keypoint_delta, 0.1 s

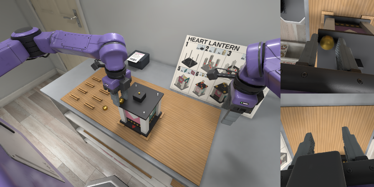R 272 389 264, 0 100 0, -39 0 -92, 56. L -99 404 355, -4 100 -5, 62 7 78, 36. Base. Camera 580, -4 73 69, 100 5 0

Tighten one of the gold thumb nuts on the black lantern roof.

R500500500 L501500500475500511522501489 B500500500
